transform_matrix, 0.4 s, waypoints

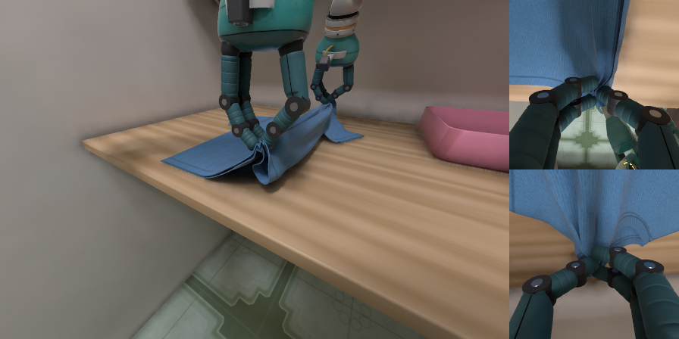R 684 -232 879, 35 -19 -91, 58 81 5, 0, tips 0 -4 141, 12 5 145, -12 3 144. L 393 -22 878, 0 1 -100, -58 -81 0, 0, tips 0 11 145, 12 -3 146, -12 -3 146. Base. Head -3 30. Camera 188 -4 948, 86 -4 -50, -5 -100 0
right matrix: -0.730 0.585 0.354 0.684 0.554 0.809 -0.195 -0.232 -0.400 0.054 -0.915 0.879; gripper: 0.000; thumb: 0.000 -0.004 0.141; index: 0.012 0.005 0.145; middle: -0.012 0.003 0.144
left matrix: 0.813 -0.582 -0.003 0.393 -0.582 -0.813 0.006 -0.022 -0.006 -0.003 -1.000 0.878; gripper: 0.000; thumb: 0.000 0.011 0.145; index: 0.012 -0.003 0.146; middle: -0.012 -0.003 0.146
base: 0.000 0.000 0.000
head: -0.051 0.525

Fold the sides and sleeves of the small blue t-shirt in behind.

right matrix: -0.717 0.583 0.383 0.683 0.548 0.810 -0.207 -0.230 -0.432 0.062 -0.900 0.884; thumb: 0.000 0.011 0.133; index: 0.012 -0.009 0.137; middle: -0.012 -0.010 0.137
left matrix: 0.813 -0.582 -0.004 0.392 -0.582 -0.813 0.006 -0.019 -0.007 -0.003 -1.000 0.883; thumb: 0.000 -0.012 0.132; index: 0.012 0.014 0.136; middle: -0.012 0.014 0.136
